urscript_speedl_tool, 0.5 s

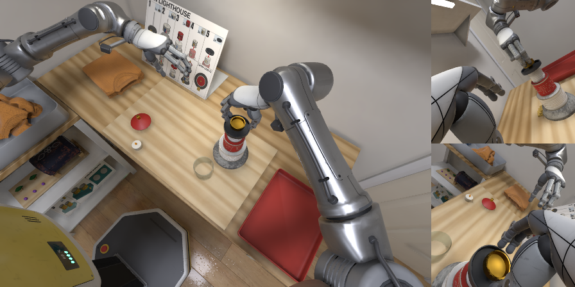R 84 489 312, 1 100 0, -85 1 53, 55, tips 13 15 134, 26 87 135, 7 87 135, -11 43 71. L -127 491 502, 44 88 -16, -83 47 30, 99, tips 9 7 133, 26 -109 135, 7 -109 135, -11 -43 71. Base. Camera 1537, 3 90 44, 100 -3 0

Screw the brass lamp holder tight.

speedl(in_tool([0.001, 0.003, 0.001, 0.00, -0.02, -1.64]), a=5) # right
rq_move(119) # right
set_thumb([0.000, 0.000, 0.000]) # right
set_index([0.000, 0.000, 0.000]) # right
set_middle([0.000, 0.000, 0.000]) # right
set_ring([0.000, 0.000, 0.000]) # right
speedl(in_tool([-0.001, 0.001, 0.000, 0.00, 0.00, 0.00]), a=5) # left
rq_move(11) # left
set_thumb([0.000, 0.000, 0.000]) # left
set_index([0.000, 0.000, 0.000]) # left
set_middle([0.000, 0.000, 0.000]) # left
set_ring([0.000, 0.000, 0.000]) # left
set_base([0.000, 0.000, 0.000])
